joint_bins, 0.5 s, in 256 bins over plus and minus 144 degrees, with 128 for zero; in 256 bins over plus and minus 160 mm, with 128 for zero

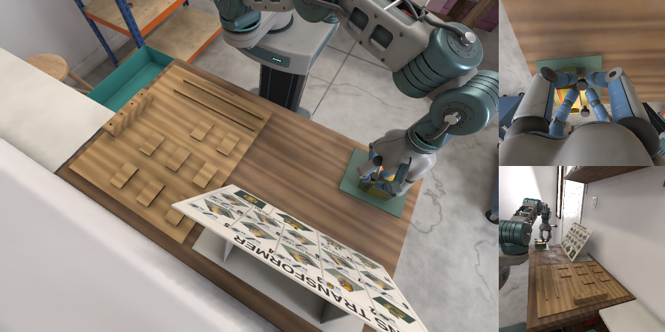R joints 2 -72 58 46 1 76 -153, 409 489 93, 0 0 -100, -74 -67 0, 26, tips 0 -22 157, 22 0 158, 0 22 158, -22 0 157. Torso joints 592. Base. Camera 758 335 617, -37 -21 -91, -51 86 1

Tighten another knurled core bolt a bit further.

128 128 128 128 128 128 130 1 128 142 121 107 128 116 128 107 117 149 128 117 128 128 128 128
